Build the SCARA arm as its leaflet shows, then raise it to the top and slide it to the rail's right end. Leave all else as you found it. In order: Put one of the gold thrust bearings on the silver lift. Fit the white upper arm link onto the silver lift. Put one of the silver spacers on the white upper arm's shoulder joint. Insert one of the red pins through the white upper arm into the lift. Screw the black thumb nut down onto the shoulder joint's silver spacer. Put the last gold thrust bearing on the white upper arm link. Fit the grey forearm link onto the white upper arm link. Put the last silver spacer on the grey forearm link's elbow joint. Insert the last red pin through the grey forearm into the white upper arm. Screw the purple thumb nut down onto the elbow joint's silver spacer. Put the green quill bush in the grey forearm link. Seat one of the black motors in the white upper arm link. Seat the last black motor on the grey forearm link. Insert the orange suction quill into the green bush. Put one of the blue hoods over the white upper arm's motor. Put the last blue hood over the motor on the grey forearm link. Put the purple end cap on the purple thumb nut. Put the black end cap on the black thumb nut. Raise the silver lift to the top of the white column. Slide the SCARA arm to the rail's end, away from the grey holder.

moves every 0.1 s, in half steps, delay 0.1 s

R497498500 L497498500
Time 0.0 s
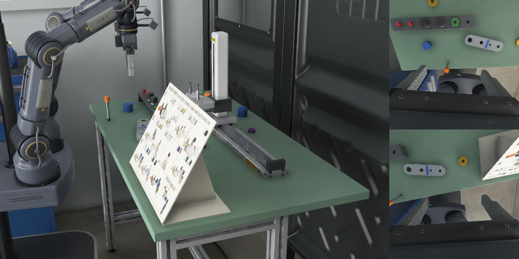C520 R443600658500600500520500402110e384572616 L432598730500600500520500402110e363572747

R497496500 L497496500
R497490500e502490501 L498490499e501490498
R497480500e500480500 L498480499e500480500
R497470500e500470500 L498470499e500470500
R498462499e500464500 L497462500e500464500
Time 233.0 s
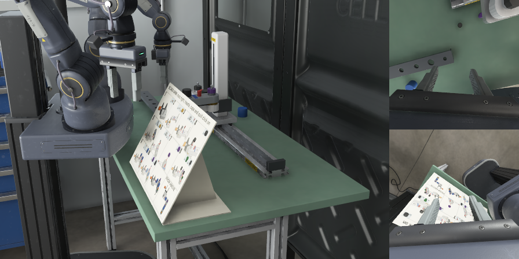C520 R455590540500600500414500551059e386510570 L465626720500600499503499400063e415507719

L433540585501472498500
L432540582501472498500
L428540584502472501500
L427542582502472501500
L427542579502472501500
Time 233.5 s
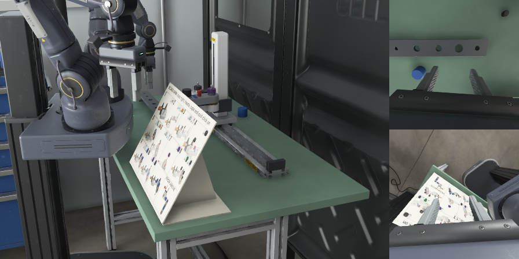C520 R455590541500600500414500551059e386510570 L447637742500600499528499404063e419508722

L423542577502470501500
L422544576502470501500
L424546570503472500500
L431546562500476500500
L450538542500482500500
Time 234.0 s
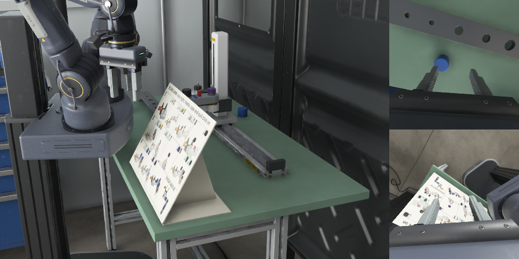C520 R455589541500600500414500551059e386510570 L427649760500600499552499414063e425516735

L470530524502488501500
L488516508
hold
hold
L498498499
L498500499
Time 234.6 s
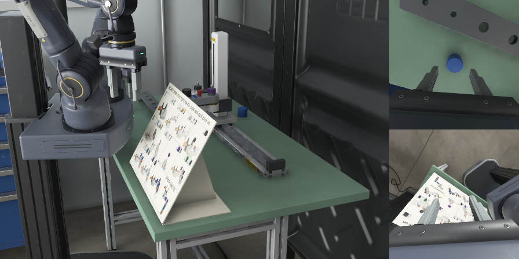C520 R455589541500600500414500551059e386510570 L424653763500600500556500417063e425520740

L498510499
L500524497498498499500
L501542498
L501552498501500498500
L500546497
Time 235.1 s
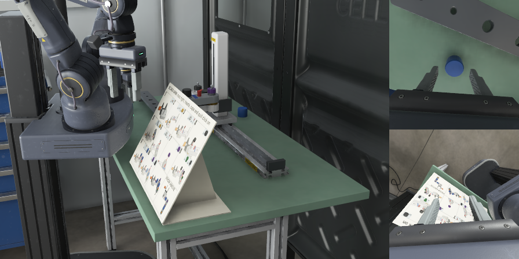C520 R455589541500600500414500551059e386510570 L424661763500600500557500418063e425526748

L500534497
L500516500500500500500
hold
hold
L500500497500500500466
hold
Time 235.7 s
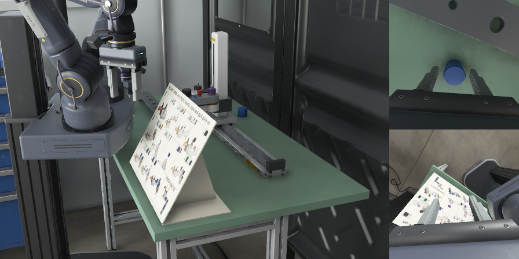C520 R455589541500600500414500551059e386510570 L424666763500600500557500418063e425530751

hold
L500498500
hold
hold
L500496500
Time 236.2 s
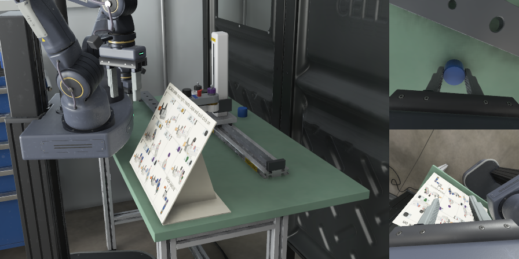C520 R455589541500600500414500551059e386510570 L424666763500600500557500418040e425530751

L500484500
L503468497
L518446484
L538430469
L556424458
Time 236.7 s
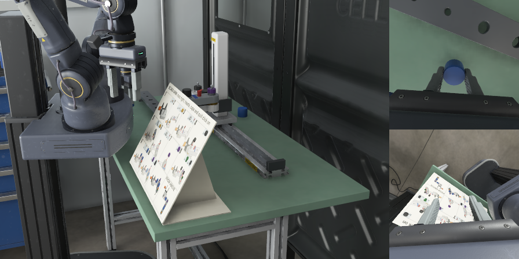C520 R455589541500600500414500551059e386510570 L429654759500600500557500418040e428521741

L566426448e496440411
L568432442500500500500e474450421
L568438442e461460434
L571442439500496500500e454470449
L575442435500492500500
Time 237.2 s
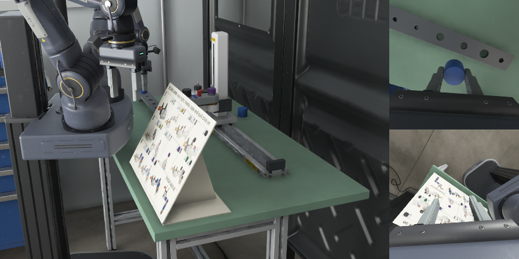C520 R455590541500600500414500551059e386510570 L446638746500600501557500418040e421509722

L573446433500484500500
L575448432500478500500
L575450432498474499500
L574452429500474497500
L574456426500474497500
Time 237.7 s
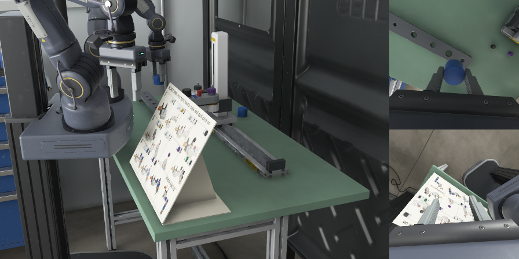C520 R455590541500600500414500551059e386510570 L465625729500600502571501430040e414507719

L574458423500474500500
L573460421498474499500
L571464421498474499500
L570466418498474499500
L568470418500474500500
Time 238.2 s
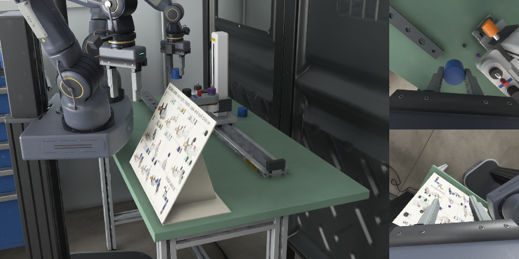C520 R455590540500600500414500551059e386510570 L486614706500600502587501450040e424507716

L567474415500474500500
L568478411498474499500
L565486409500476497500
L561494408500476497500
L553508411500476497500
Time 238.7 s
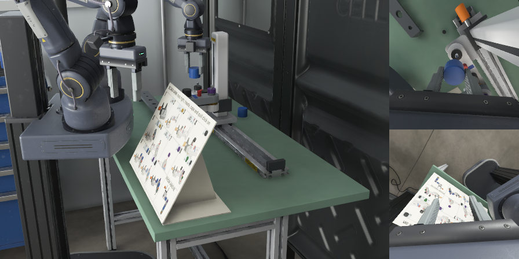C520 R455590540500600500414500551059e386510570 L501610685500600503595501469040e440508706

L544522422498478499500
L528528448500484500500
L513528472500488500500
L501518493
hold
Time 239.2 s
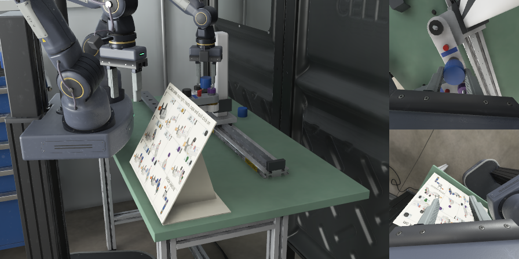C520 R455590540500600500414500551059e386510570 L508616672499600503598501482040e451511697

hold
hold
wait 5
L497500500
L497504500498500499500
L497508500
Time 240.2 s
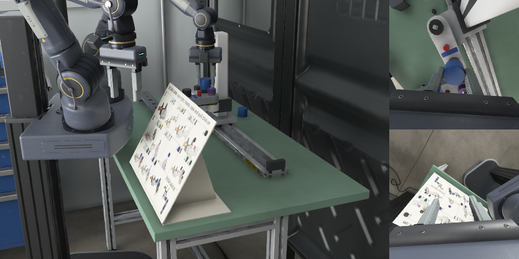C520 R455590540500600500414500551059e386510570 L508617673500600502598500482040e451511697

L497510500
L499510502
L499510502
L499510502
L497510500
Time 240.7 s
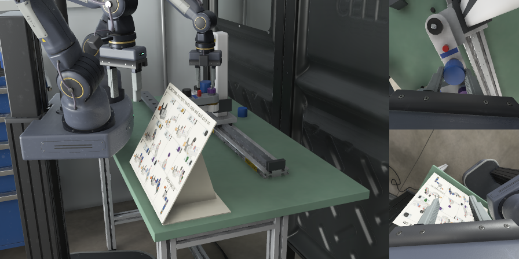C520 R455590540500600500414500551059e386510570 L508620672500600502598500482040e452512697

L496510502
L497510503
L499510502
L497510500
L497510500
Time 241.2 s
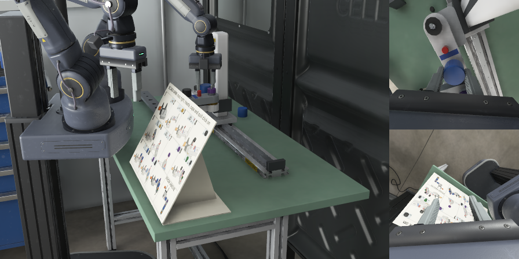C520 R455590540500600500414500551059e386510570 L508623673500600502598500482040e454513696

L499510502
L499510502
L499510502
L497510500
L497510500
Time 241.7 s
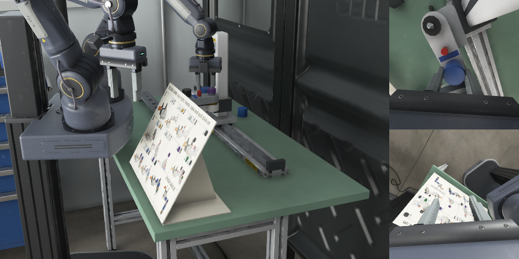C520 R455590540500600500414500551059e386510570 L508626673500600502598500482040e456514695

L499508502
L499498502
hold
hold
hold
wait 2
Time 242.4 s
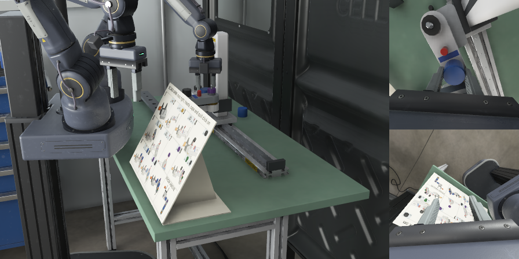C520 R455590540500600500414500551059e386510570 L508626673500600502598501482040e456514695

L497500500500500500514
L497500500500500500511
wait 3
L499498502
hold
L499488502
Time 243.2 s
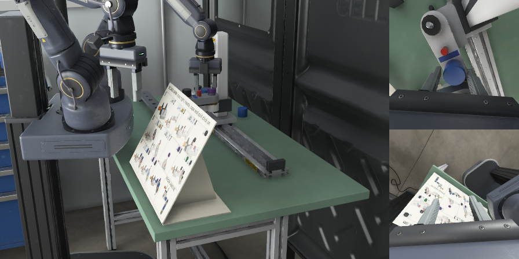C520 R455590540500600500414500551059e386510570 L508626673500600502598501482051e456514695

L497474500
L495456503
L488440511498502499512
L476438535498504499500
L459452562500506500500
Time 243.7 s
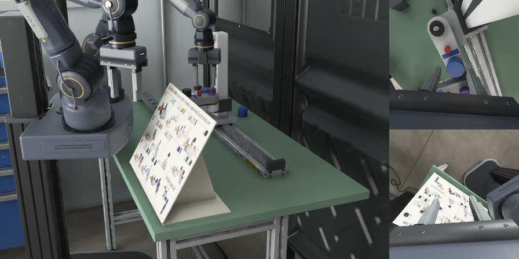C520 R455590540500600500414500551059e386510570 L506614675501600502598500481054e447510700

L451474584502506501500
L448492597500508500500
L455510605499508502500
L464522603499506502500
L477532603502506501500
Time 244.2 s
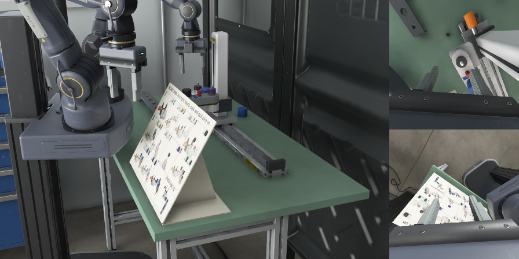C520 R455590540500600500414500551059e386510570 L494614703500600501597500474063e433508712

L490540606500508500500
L505546600500508500500
L522550596500506500500
L541552586500506500500
L557554576501506498500
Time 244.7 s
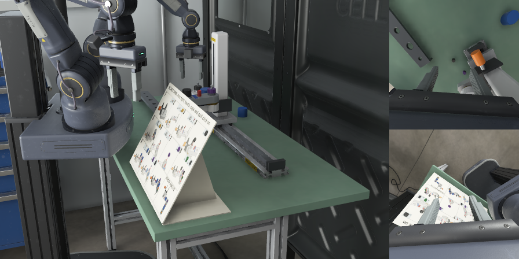C520 R455590540500600500414500551059e386510570 L499627728500600500595500468063e442512717

L573556566501508498500
L583554550500508500500
L593552538500506500500
L596546528501506498500
L601542519501508498500
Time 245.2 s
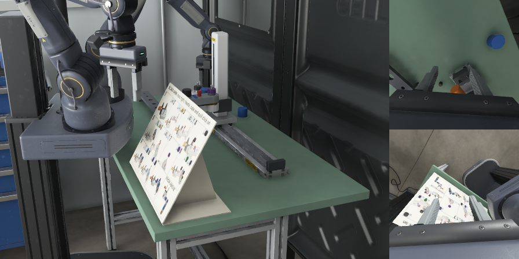C520 R455590541500600500414500551059e386510570 L519640739500600500593500462063e465528722

L603542510500508497500
L602542502500506497500
L598540498498506499500
L576534493
L550528492
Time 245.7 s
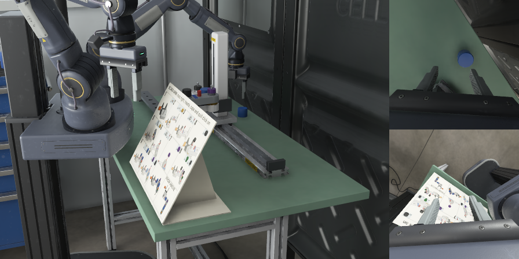C520 R455590541500600500414500551059e386510570 L544651740500600499590500457063e482549722

L524516496
hold
L500498500
hold
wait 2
L498498499
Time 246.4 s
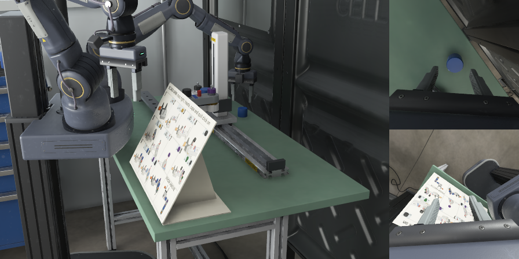C520 R455590541500600500414500551059e386510570 L548653740500600499590500457063e484552721

L500498497
hold
hold
L497500500
L497510500500502500500
L499524502
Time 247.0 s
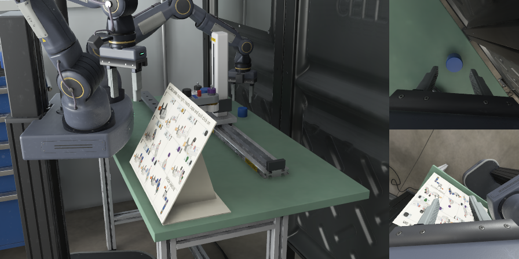C520 R455590540500600500414500551059e386510570 L548655739500600499590500457063e484553721

L500542500
L500550500503500500500
L500546500
L500532500
L499518502
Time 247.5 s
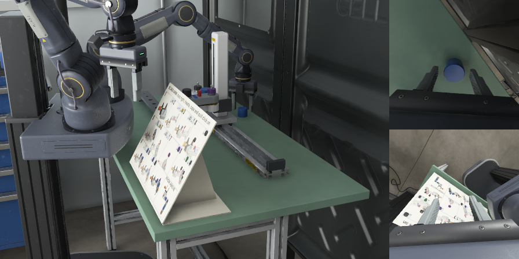C520 R455590541500600500414500551059e386510570 L548665739500600501590500456063e487560721

L497504500
hold
L498498499500500500466
hold
hold
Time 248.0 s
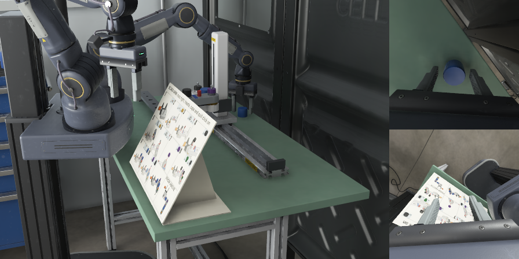C520 R455590541500600500414500551059e386510570 L548666739500600501590500457063e487561721

L497498500
hold
hold
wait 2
L497496500
L497482500
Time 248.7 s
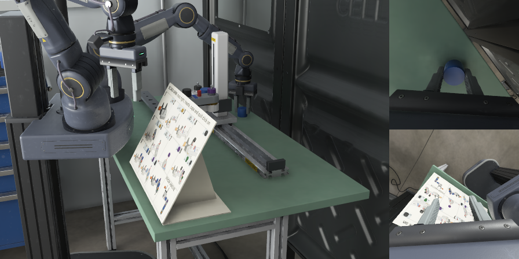C520 R455590541500600500414500551059e386510570 L548666739500600501590500457040e487561721

L494464501
L476442504
L452424507
L430418507
L417420504e433406512
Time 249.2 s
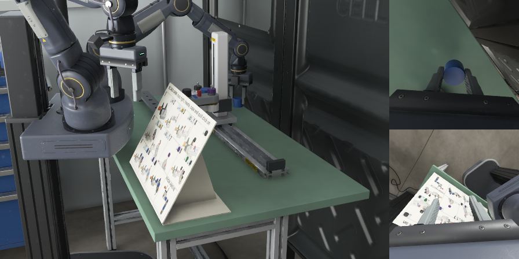C520 R455590541500600500414500551059e386510570 L539651741500600501590500457040e479545722

L409426494
L408432486
L407434475500500500500
L410436465
L415438453
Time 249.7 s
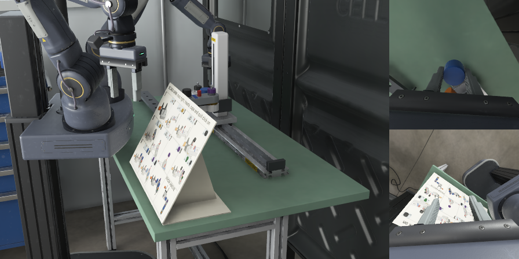C520 R455590541500600500414500551059e386510570 L516633736501600501590499456040e459522721

L419440441
L425442430
L433446424502500501500
L442448413
L450452407
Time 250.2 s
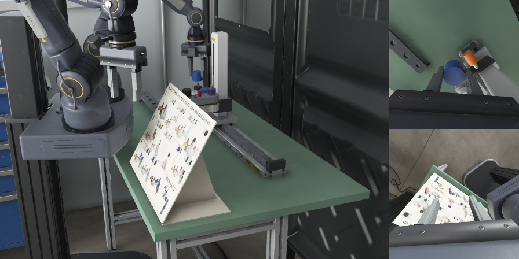C520 R455590540500600500414500551059e386510570 L497617715501600502590500456040e437510715

L458456400
L465460398
L473464395
L481466391500500500500
L486472388
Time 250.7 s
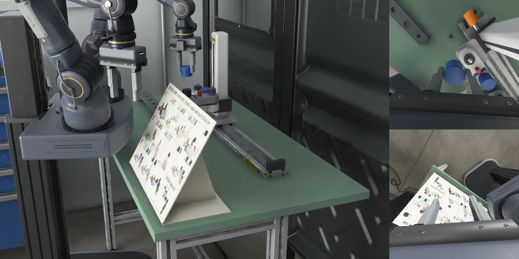C520 R455590540500600500414500551059e386510570 L490609691501600502590500457040e428507712

L492476387
L496482388
L501488389
L505500393500500500500
L509510404
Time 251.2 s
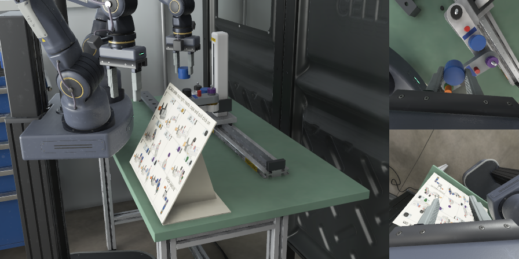C520 R455590540500600500414500551059e386510570 L489605662501600503590501457040e436506702

L508520431
L504522464
L502516488
hold
hold
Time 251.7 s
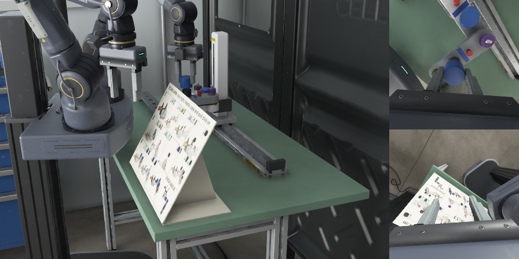C520 R455590540500600500414500551059e386510570 L491609651501600503590500457040e443508695

hold
hold
hold
L497498503
L499500504
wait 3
L497500500501500498500
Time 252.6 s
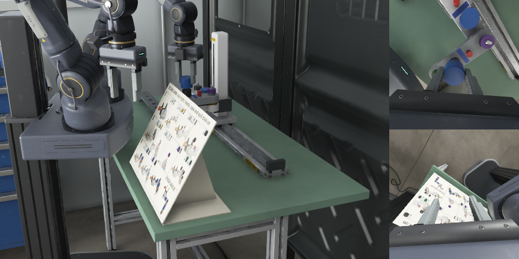C520 R455590540500600500414500551059e386510570 L491609652501600503590500456040e443508695

L497504500
L497508500
L497510500
L499510502
L499510502
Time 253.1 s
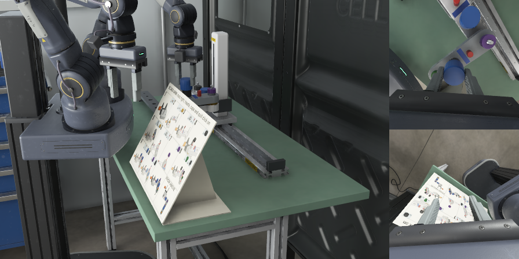C520 R455590540500600500414500551059e386510570 L491612652501600503590500456040e443508694

L499510502
L499510502
L499510502
L499510502
L499510502
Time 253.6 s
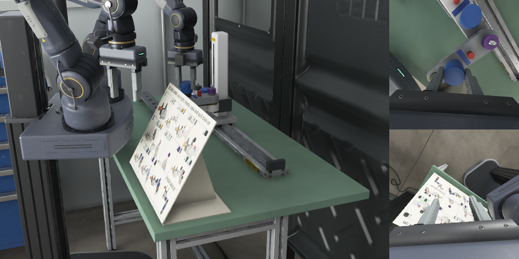C520 R455590540500600500414500551059e386510570 L491614652501600503590500456040e445508693

L499510502
L499510502
L497510503
L497510503
L499512502
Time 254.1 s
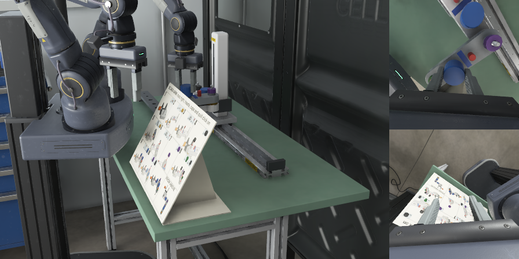C520 R455590540500600500414500551059e386510570 L491617652501600503590500457040e446509692

L499510502
L499510502
L499508502
hold
hold
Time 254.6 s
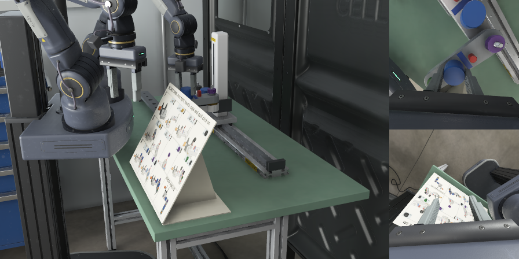C520 R455590540500600500414500551059e386510570 L491619652502600504590500457040e447509691

hold
L499500502500500500500
hold
L499500502
hold
hold
hold
L499500502
hold
L499500502500500500515
L499500502500500500511
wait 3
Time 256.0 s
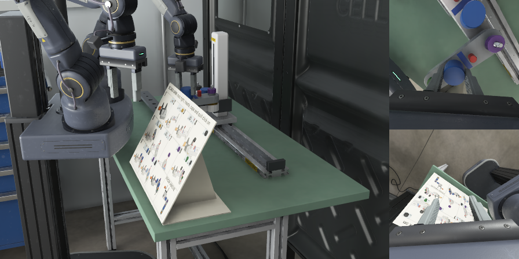C520 R455590540500600500414500551059e386510570 L491619652502600504590500457053e447509691

hold
L497496500
L497484500497500500500
L496468502
L494446508493494502500
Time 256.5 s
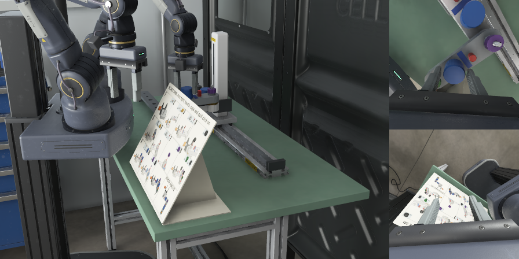C520 R455590540500600500414500551059e386510570 L491616652502600503590500457051e446509692

L487436515489486504481
L477448538484480507500
L469474560481476508500
L465502577476472506500
L464524584475472505500
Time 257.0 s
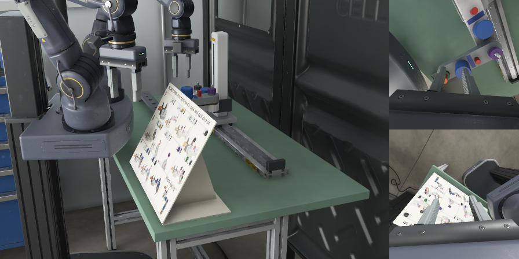C520 R455590540500600500414500551059e386510570 L485607663498599488597499474032e432506707

L468538585475472505500
L474544585476470504500
L479548582476470504500
L483552580476470501500
L489558579474470500500
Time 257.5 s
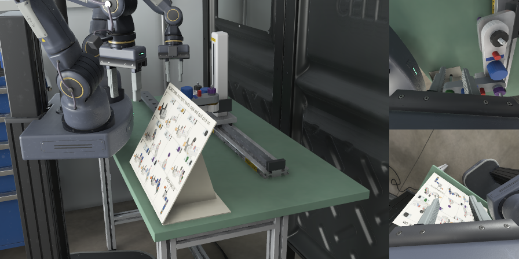C520 R455590540500600500414500551059e386510570 L479619685501593465600499501032e425507717

L496560574476472498500
L504566573474472497500
L512570570475470495500
L523574560477470494500
L533578551478470492500
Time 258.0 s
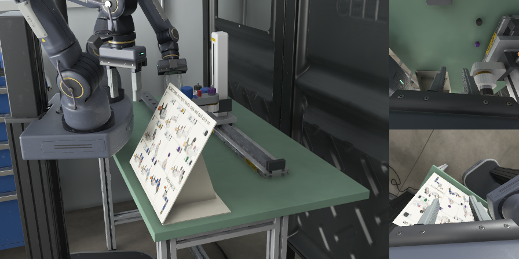C520 R455590541500600500414500551059e386510570 L482638704518582445595500530032e441516727

L546580533476472491500
L554582513478470489500
L557576487479470488500
L553564471480474489500
L540544468485480490500
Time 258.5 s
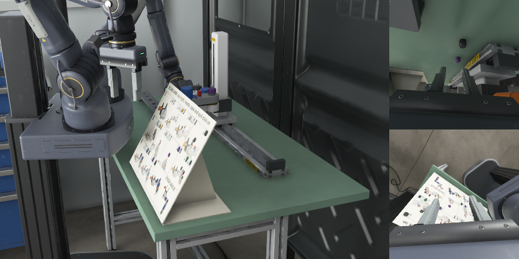C520 R455590541500600500414500551059e386510570 L494657704538569438586500552032e456540746

L524526474491486492500
L510510485
hold
L500496497500500500500
hold
